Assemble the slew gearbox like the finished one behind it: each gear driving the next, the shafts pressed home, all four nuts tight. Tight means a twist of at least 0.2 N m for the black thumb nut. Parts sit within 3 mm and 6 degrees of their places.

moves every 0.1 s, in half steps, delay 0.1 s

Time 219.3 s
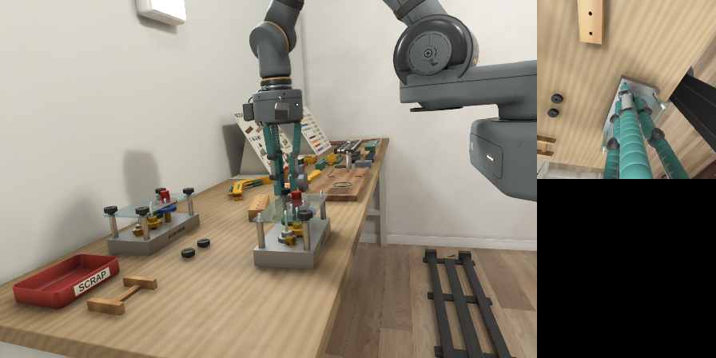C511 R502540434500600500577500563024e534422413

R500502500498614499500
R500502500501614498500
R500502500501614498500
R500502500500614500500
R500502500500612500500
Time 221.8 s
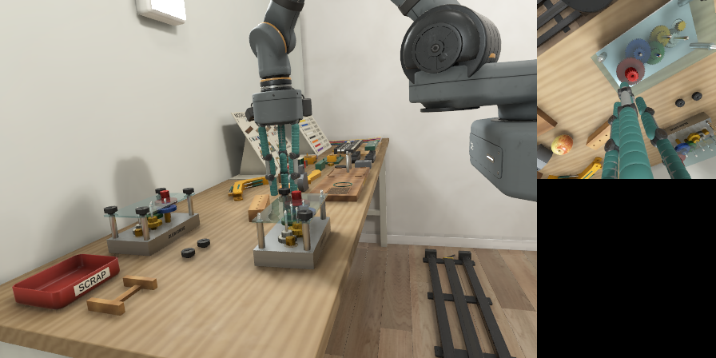C511 R502541434500600500499500400032e532425407

R499500502500394500500
R500502500497394501500
R500500500497394501500
R500500500500394500500
R500500500500394500500
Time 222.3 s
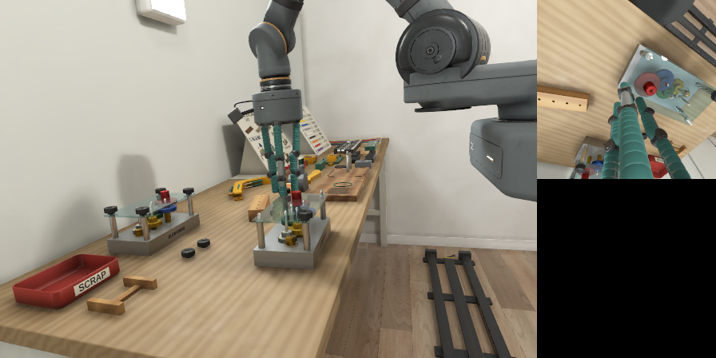C511 R502540434500600500585500447032e533423409

R498500499499394502500
R500500500497396501500
R502500501498394499500
R500500500500394500500
R498500499499394502500
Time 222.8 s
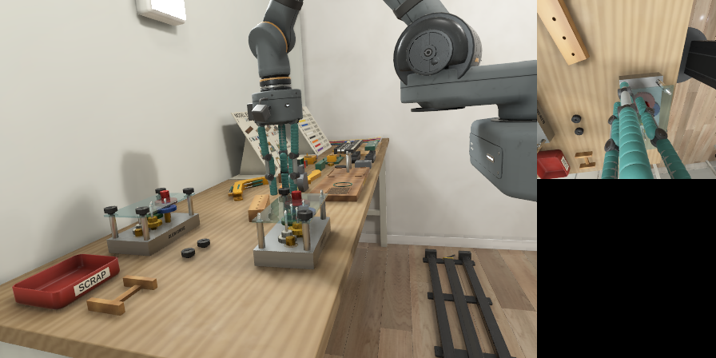C511 R502540434501600500589500545032e533423412

R500500500497394501500
R501500503498394499500
R500500500500394500500
R498500499500394500500
R500500500500396500500
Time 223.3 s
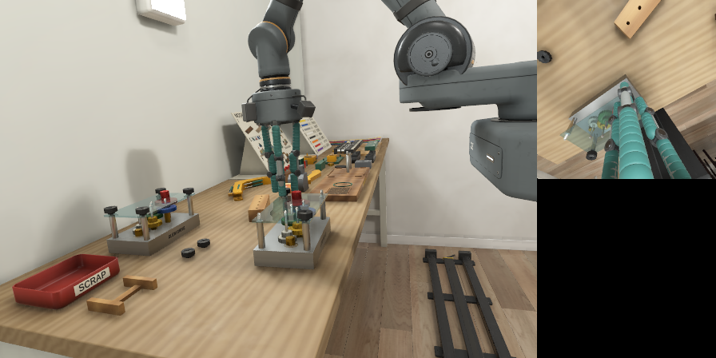C511 R502540434500600500508500600032e534422415

R500500500497396501500
R500500500497418501468
R500500500500462500500
R501500498500492500500
hold
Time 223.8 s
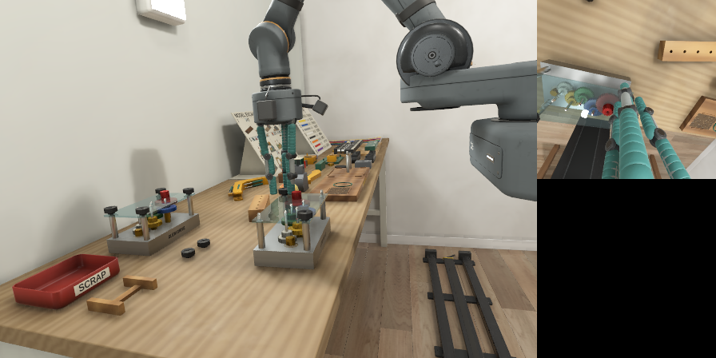C511 R502540434500600500436500577027e535422417

hold
hold
R500500500500526500500
R500500500500570500500
R500500500500598500500
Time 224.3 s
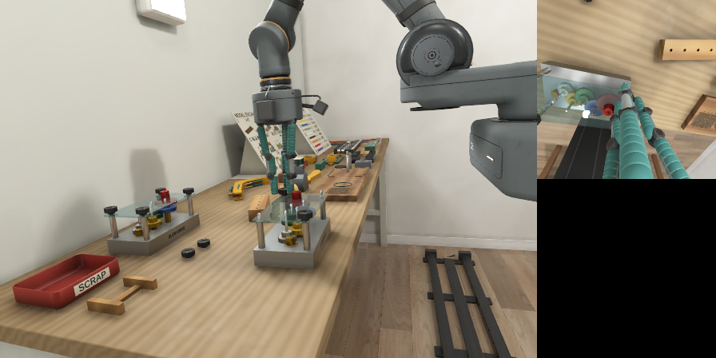C511 R502540434500600500442500582025e535422417

R500500500500606500500
R500500500500608500500
R500500500500608500500
R500500500500608500500
R500500500501608498500
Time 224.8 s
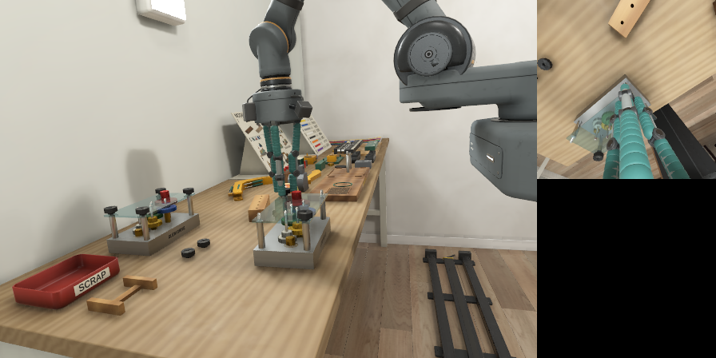C511 R502540434500600500537500593025e534422414

R500500500501608498500
R500500500500606500500
R500500500500606500500
R500500500500608500500
R500500500500596500500
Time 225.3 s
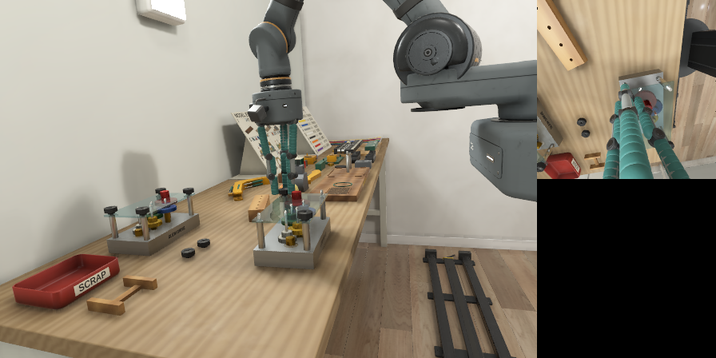C511 R502540434500600500600500505025e533423411

R500500500501572498500
R500500500501556498500
R500500500500552500500
R500500500500552500500
R500500500500552500500
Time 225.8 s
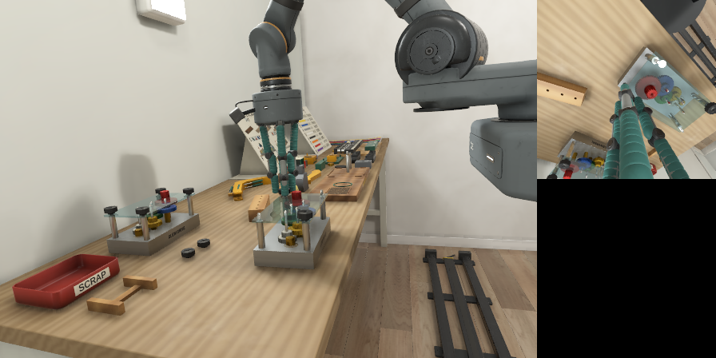C511 R502540434500600500586500448025e533423410

R500500500500552500500
R500500500500552500500
R500500500500544500500
R500500500500532500500
R500500500500522500500
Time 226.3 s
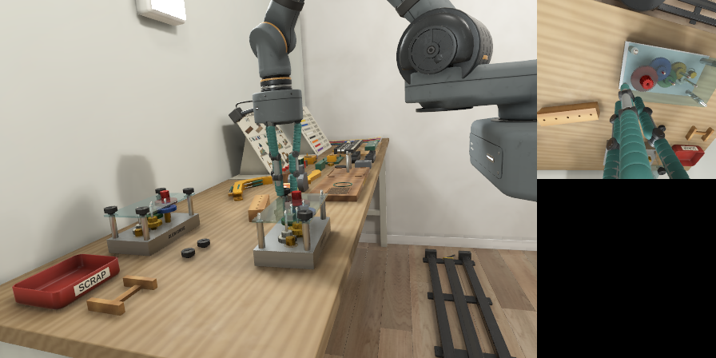C511 R502540434500600500553500415025e533424409

R500500500500496500500
R500500500500488500500
hold
hold
hold
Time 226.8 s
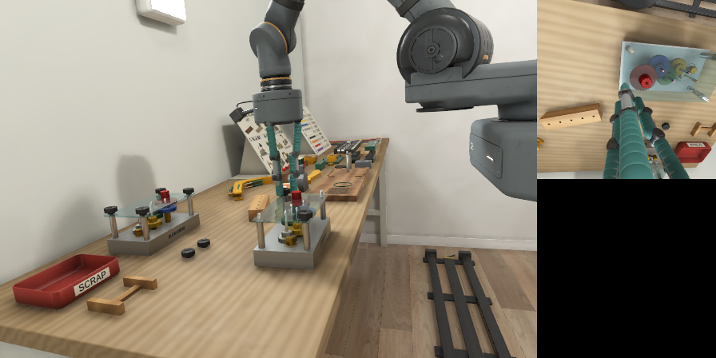C511 R502540434500600500550500413025e533424409

R500500500500498500510
R500496500500498500509
R500480500
R493462496500492500511
R467462482500454500500
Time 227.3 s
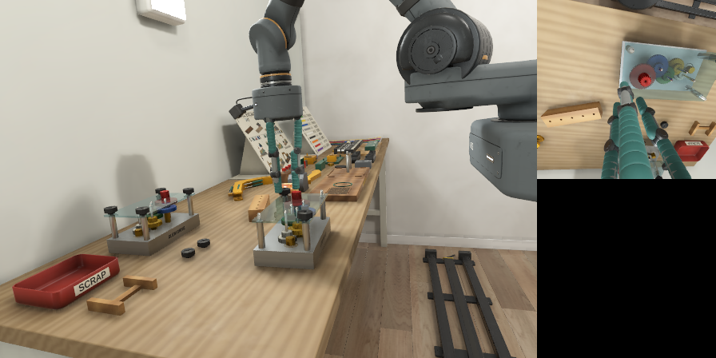C511 R502537434500600500551500414034e534423408

R439476470500416500500
R420506459501400498500
R413530455500396500500
R413540455499396502500
R415540456499396502500
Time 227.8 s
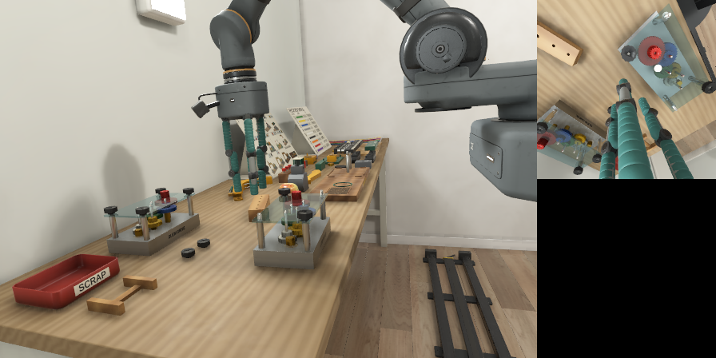C511 R483537424501600500598499480044e525426404

R413540455499396502500
R411540454499398502500
R416538457499398502500
R427534463498396504500
R446526473498396504500
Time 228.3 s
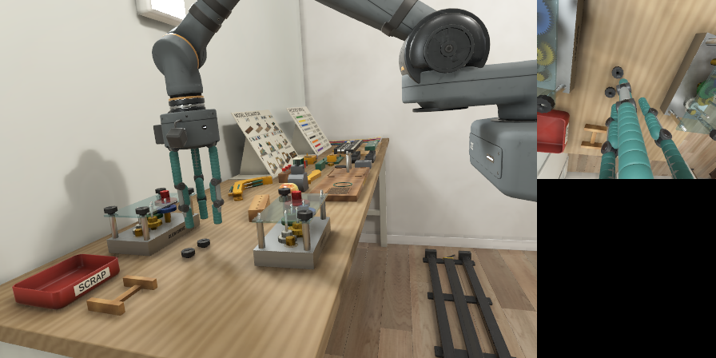C511 R460548412502600501570498572044e508439401

R465516486498404504500
R483508493498442504500
R495502497499480502500
hold
R499500502
